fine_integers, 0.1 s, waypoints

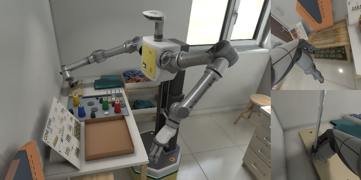R 641 -617 40, 24 -40 -88, -85 -53 0, 19, tips 15 31 134, 26 66 136, 7 66 135, -11 46 61. L 378 618 213, 0 0 -100, -92 -40 0, 104, tips 9 10 133, 25 -112 135, 6 -113 135, -11 -113 131. Base. Camera 783 1188 948, -37 -79 -49, -91 41 2
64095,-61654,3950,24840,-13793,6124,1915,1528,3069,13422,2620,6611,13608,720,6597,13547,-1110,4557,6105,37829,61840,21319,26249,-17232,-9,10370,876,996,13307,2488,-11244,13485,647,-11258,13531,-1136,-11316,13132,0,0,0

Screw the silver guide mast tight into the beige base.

64274,-61566,3979,24849,-13758,6174,473,1582,4498,13042,2411,5566,13271,599,5661,13193,-1108,4548,6112,37792,61788,21380,26218,-17347,-45,10370,877,993,13308,2490,-11245,13485,647,-11257,13531,-1137,-11315,13132,11,4,4
